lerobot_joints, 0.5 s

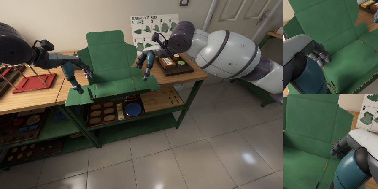R joints 96 57 -58 119 67 -65 64, 713 -132 979, -7 45 -89, 100 6 -4, 107, tips 22 -5 154, 30 122 155, 6 122 154. L joints 113 61 -75 120 78 -64 54, 673 149 989, -16 -30 -94, -97 24 9, 97, tips 21 1 153, 30 -117 155, 6 -116 154. Torso joints 368. Base. Camera 233 -18 1318, 67 -16 -73, -23 -97 0
{"right_j1.pos": 95.8, "right_j2.pos": 57.0, "right_j3.pos": -57.9, "right_j4.pos": 118.6, "right_j5.pos": 67.2, "right_j6.pos": -65.2, "right_j7.pos": 64.1, "right_grip.pos": 90, "right_thumb_x.pos": 21.5, "right_thumb_y.pos": -5.0, "right_thumb_z.pos": 153.6, "right_index_x.pos": 29.7, "right_index_y.pos": 122.1, "right_index_z.pos": 155.3, "right_middle_x.pos": 5.6, "right_middle_y.pos": 122.1, "right_middle_z.pos": 154.4, "left_j1.pos": 112.9, "left_j2.pos": 61.5, "left_j3.pos": -75.1, "left_j4.pos": 120.5, "left_j5.pos": 77.8, "left_j6.pos": -63.8, "left_j7.pos": 53.7, "left_grip.pos": 81, "left_thumb_x.pos": 21.0, "left_thumb_y.pos": 0.6, "left_thumb_z.pos": 153.5, "left_index_x.pos": 29.5, "left_index_y.pos": -116.5, "left_index_z.pos": 154.6, "left_middle_x.pos": 5.6, "left_middle_y.pos": -116.4, "left_middle_z.pos": 154.3, "t1.pos": 368.1, "forward.pos": 0.0, "left.pos": 0.0, "turn_left.pos": 0.0}

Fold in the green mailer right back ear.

{"right_j1.pos": 85.9, "right_j2.pos": 61.2, "right_j3.pos": -53.7, "right_j4.pos": 105.8, "right_j5.pos": 84.7, "right_j6.pos": -44.0, "right_j7.pos": 47.3, "right_grip.pos": 69, "right_thumb_x.pos": 21.5, "right_thumb_y.pos": 7.9, "right_thumb_z.pos": 153.4, "right_index_x.pos": 29.6, "right_index_y.pos": 107.0, "right_index_z.pos": 154.4, "right_middle_x.pos": 5.6, "right_middle_y.pos": 107.2, "right_middle_z.pos": 154.4, "left_j1.pos": 117.3, "left_j2.pos": 47.9, "left_j3.pos": -81.3, "left_j4.pos": 121.7, "left_j5.pos": 65.0, "left_j6.pos": -79.1, "left_j7.pos": 61.4, "left_grip.pos": 92, "left_thumb_x.pos": 20.9, "left_thumb_y.pos": 6.6, "left_thumb_z.pos": 153.4, "left_index_x.pos": 29.7, "left_index_y.pos": -122.7, "left_index_z.pos": 154.6, "left_middle_x.pos": 5.6, "left_middle_y.pos": -122.1, "left_middle_z.pos": 154.4, "t1.pos": 369.4, "forward.pos": 0.0, "left.pos": -0.2, "turn_left.pos": 0.0}
